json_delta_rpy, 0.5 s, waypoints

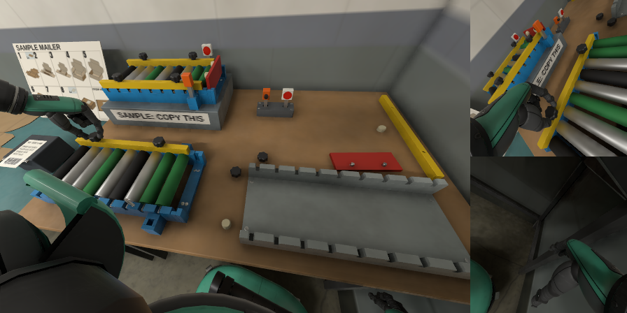R 224 -289 603, 0 0 -100, 100 0 0, 96, tips 15 -12 123, 21 106 124, 4 106 125, -13 107 122, -28 104 102. L 296 563 946, 0 0 -100, -93 35 0, 5, tips 1 -33 125, 29 -61 125, 6 -45 69, -10 -41 62, -22 -41 55. Base. Head 24 42. Camera 148 34 1249, 56 30 -77, 40 -91 -7

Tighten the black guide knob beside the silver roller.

{"right": {"position": {"x": 0.3, "y": 0.0, "z": -0.1}, "thumb": {"thumb_x": -0.1, "thumb_y": 0.1, "thumb_z": 0.0}, "index": {"index_x": 0.0, "index_y": -0.1, "index_z": 0.0}, "middle": {"middle_x": -0.1, "middle_y": -0.1, "middle_z": 0.0}, "ring": {"ring_x": -0.1, "ring_y": -0.1, "ring_z": 0.0}}, "left": {"position": {"x": 0.8, "y": -0.1, "z": -0.5}, "rotation": {"roll": -0.1, "pitch": 0.0, "yaw": -0.1}, "grip": 0.17, "thumb": {"thumb_x": 7.9, "thumb_y": 7.9, "thumb_z": 0.1}, "index": {"index_x": -7.4, "index_y": -9.6, "index_z": -0.1}, "middle": {"middle_x": 0.0, "middle_y": -0.4, "middle_z": -0.6}, "ring": {"ring_x": 0.0, "ring_y": 0.0, "ring_z": -0.2}, "little": {"little_x": 0.4, "little_y": 0.0, "little_z": -0.6}}, "base": {"forward": 0.2, "left": 0.0, "turn_left": 0.0}, "head": {"pan": -0.1, "tilt": -0.1}}
